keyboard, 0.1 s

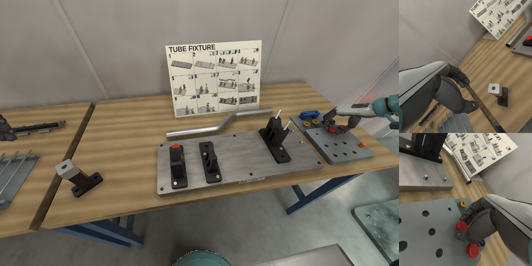R 536 442 420, 0 100 0, -64 0 77, 24, tips 15 24 125, 21 64 126, 4 64 125. L -409 240 175, 0 100 0, 0 0 -100, 47, tips 15 -16 125, 24 -77 126, 6 -78 125. Base. Camera 1337, 0 75 67, 100 0 0

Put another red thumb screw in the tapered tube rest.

R> r1 x16 thumb 0 4 0 index 0 -2 0 middle 0 -2 -1
